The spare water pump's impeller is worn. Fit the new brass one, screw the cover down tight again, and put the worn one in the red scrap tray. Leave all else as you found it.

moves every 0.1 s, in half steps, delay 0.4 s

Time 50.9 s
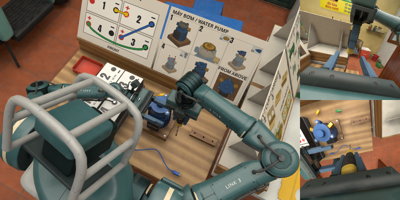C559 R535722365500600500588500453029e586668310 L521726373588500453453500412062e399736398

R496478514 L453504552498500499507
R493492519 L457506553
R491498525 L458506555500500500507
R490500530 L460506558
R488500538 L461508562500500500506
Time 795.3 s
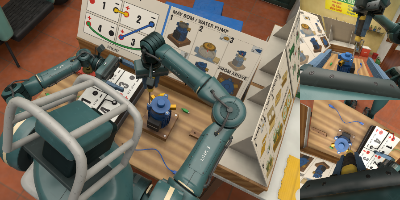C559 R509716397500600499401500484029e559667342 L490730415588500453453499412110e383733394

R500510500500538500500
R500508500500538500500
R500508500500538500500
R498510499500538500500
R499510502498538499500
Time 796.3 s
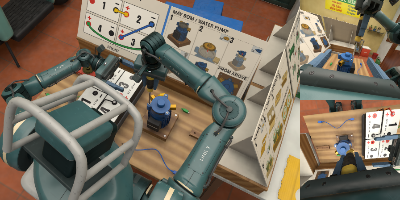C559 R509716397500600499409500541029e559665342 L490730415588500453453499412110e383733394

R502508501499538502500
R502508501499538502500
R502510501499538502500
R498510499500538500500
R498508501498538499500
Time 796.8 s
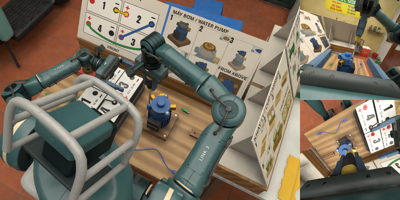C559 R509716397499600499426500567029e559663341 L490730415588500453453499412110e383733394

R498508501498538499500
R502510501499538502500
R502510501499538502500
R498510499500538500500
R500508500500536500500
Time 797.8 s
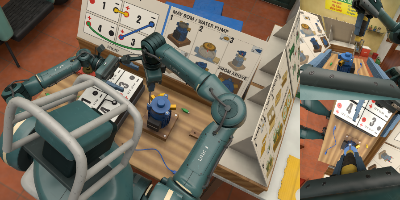C559 R509716397499600500485499599029e558660339 L490730415588500453453499412110e383733394

R502510501499538502500
R501508502498538501500
R501510502498538501500
R501510498500536500500
R501510498500536500500
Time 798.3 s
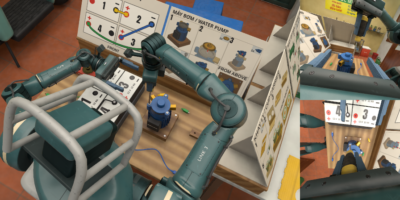C559 R509716397498600501523499597029e557657338 L490730415588500453453499412110e383733394

R501508498500538500500
R498510499498536499500
R498504499498528499500
R499498502498512499500
R501498498500498500500
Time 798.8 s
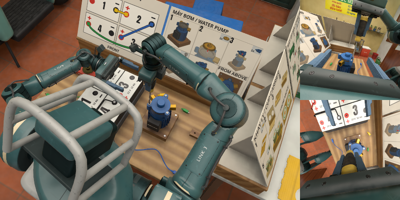C559 R509716397498600502554500584029e556655337 L490730415588500453453499412110e383733394

R500498500500490500500
R500496500500492500500
R500496500
R501494498
R501494498
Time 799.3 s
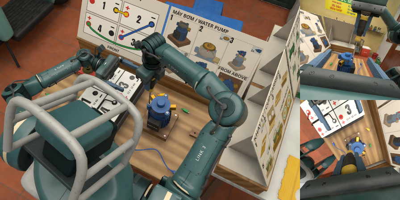C559 R509716397498600501565500576029e556654337 L490730415588500453453499412110e383733394

R500496500
hold
hold
hold
hold
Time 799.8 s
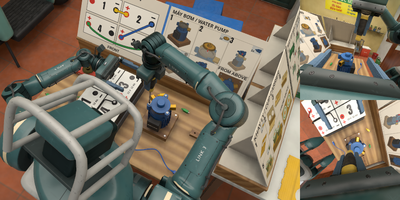C559 R509715397498600501563500578029e556654337 L490730415588500453453499412110e383733394

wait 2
R499498502498496499500
R499498502498466499500
R500500500500430500500
R501500498502412501500
R500500500500408500500
R500500500500408500500
R499500502500408500500
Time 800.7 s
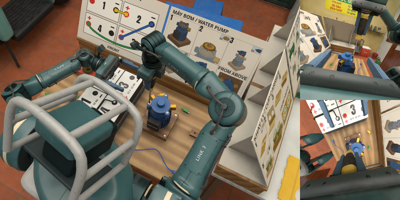C559 R509714397499600500548501588029e555655338 L490730415588500453453499412110e383733394

R500500500500408500500
R500500500500408500500
R500500500500408500500
R500500500500408500500
R500500500500408500500
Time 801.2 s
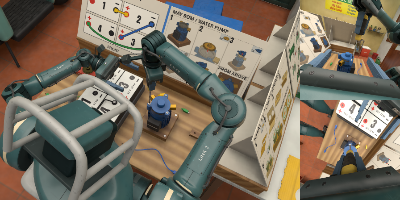C559 R509714397499600499466500594029e558661340 L490730415588500453453499412110e383733394

R498500499500408500500
R501500498502408501500
R500500500500406500500
R501498498500408500500
R499500498500408500500
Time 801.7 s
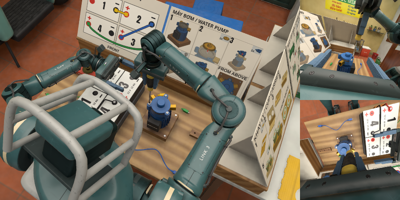C559 R509714397500600498407500537029e559666342 L490730415588500453453499412110e383733394

R500500500500408500500
R500500500500408500500e499506502
R500500500500408500500
R502498501500406500500
R500500500500406500500
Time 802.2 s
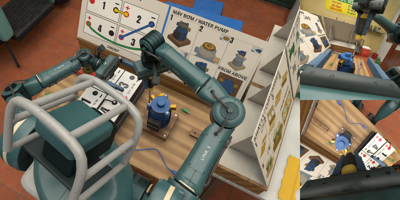C559 R509714397501600499411500454029e559670343 L490730415588500453453499412110e383733394

R500500500500408500500
R500500500500408500500
R499500502498408499500
R500500500500408500500
R500500500500408500500
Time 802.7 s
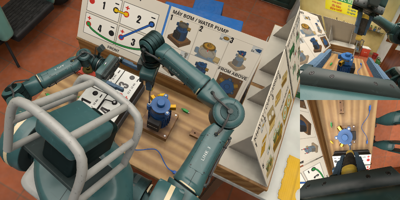C559 R509714397502600500477500403029e560673344 L490730415588500453453499412110e383733394

R500498500500408500500e502500499
R500498500500412500500e501484496
R500500500500440500500
hold
hold
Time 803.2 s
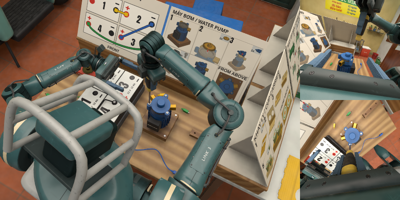C559 R509714397501600501557500418029e560676345 L490730415588500453453499412110e383733394

hold
R500498500500500500500
hold
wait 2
R500502500
R500504500
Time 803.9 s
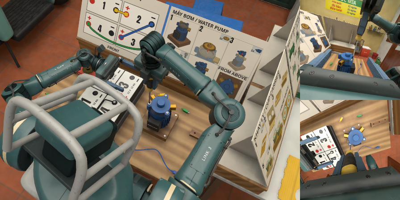C559 R509714397501600501582500443029e561674344 L490730415588500453453499412110e383733394

R500506500
R500506500
R500504500
R500504500
R500506500
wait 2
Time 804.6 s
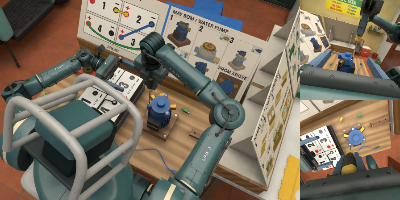C559 R509715397501600501582500443029e561675344 L490730415588500453453499412110e383733394

hold
R500504500
hold
R500506500
hold
R500508500
hold
R499508502498510499500
R499508502498532499500
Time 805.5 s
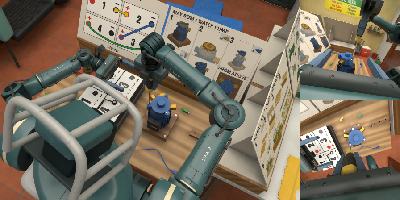C559 R509716397501600502582500443029e561675344 L490730415588500453453499412110e383733394

R500508500500552500500
R500508500500560500500
R500508500500560500500
R500510500500558500500
R500508500500560500500
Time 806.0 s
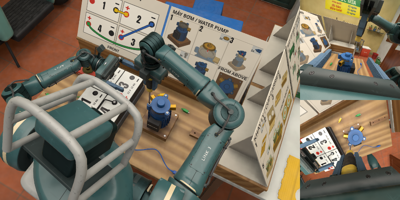C559 R509716397501600501576500435029e560675345 L490730415588500453453499412110e383733394

R502508501499560502500
R502510501499560502500
R500508500500560500500
R499508502498560499500
R499508502498560499500
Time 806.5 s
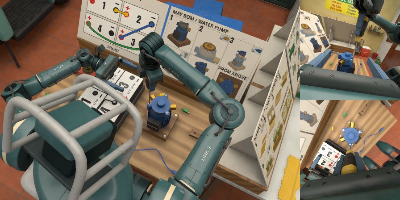C559 R509716397502600501531500405029e560673344 L490730415588500453453499412110e383733394

R500510500500560500500
R500510500500558500500
R500508500500558500500
R500508500500560500500
R500508500500560500500
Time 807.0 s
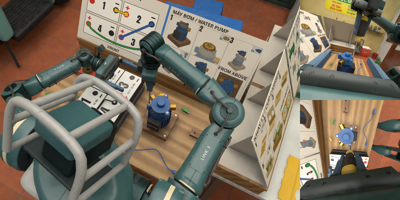C559 R509716397501600499472500404029e560671344 L490730415588500453453499412110e383733394

R500510500500560500500
R500510500500560500500
R500508500500560500500
R500508500500560500500
R501510502498560501500
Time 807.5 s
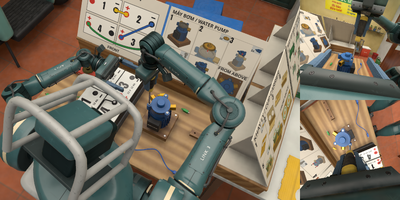C559 R509716397501600499427500432029e560669343 L490730415588500453453499412110e383733394

R501508502498560501500
R500508500500560500500
R498510499501560498500
R500510500500560500500
R500510500500560500500
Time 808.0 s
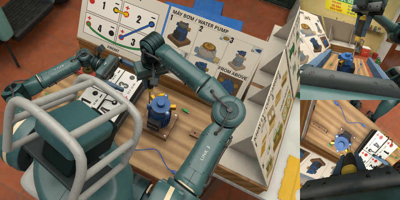C559 R509716397500600499403500474029e559668343 L490730415588500453453499412110e383733394

R500508500500560500500
R499508502498560499500
R499510502498560499500
R500510500500560500500
R500508500500560500500
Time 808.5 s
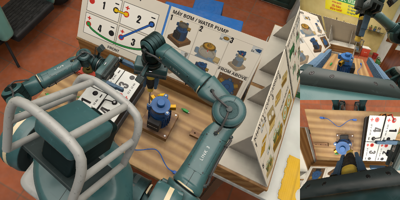C559 R509716397500600499404500528029e559666342 L490730415588500453453499412110e383733394

R500508500500560500500
R500510500500560500500
R500510500500560500500
R502510501499560502500
R503508503498558501500
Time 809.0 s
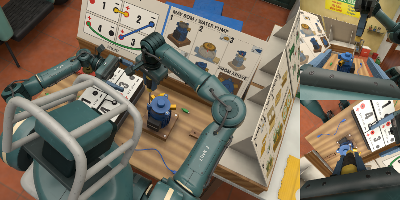C559 R509716397499600499432500574029e559663341 L490730415588500453453499412110e383733394

R499508502498560499500
R498510499501560498500
R500510500500560500500
R504508501499560502500
R499508502498560499500
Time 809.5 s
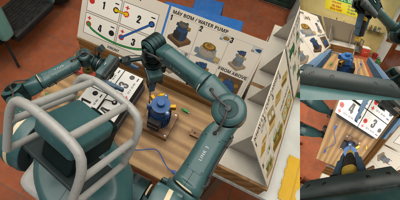C559 R509716397498600500480500598029e558660340 L490730415588500453453499412110e383733394

R499510502498560499500
R500510500500560500500
R500504500500546500500
R500498500
R501498498500500500500
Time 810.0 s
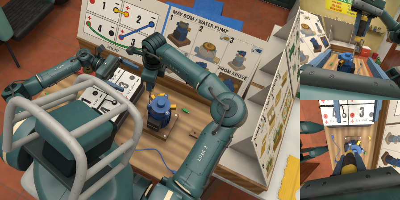C559 R509716397498600500534500594029e557657339 L490730415588500453453499412110e383733394

R501498498500492500500
R500496500500492500500
R500496500
R500496500
R500494500
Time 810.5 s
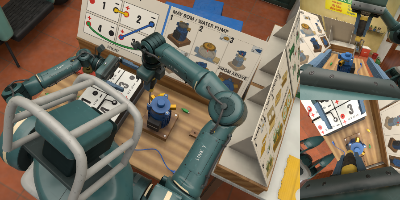C559 R509716397498600501559500580029e556655338 L490730415588500453453499412110e383733394

hold
hold
hold
hold
hold
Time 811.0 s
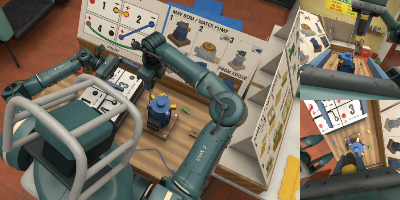C559 R509715397499600501557500582029e556655338 L490730415588500453453499412110e383733394

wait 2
R500500500500482500500
R500500500500448500500
R500500500500420500500
R502500501500410500500
R500500500500408500500
R500500500500408500500
R500500500500408500500
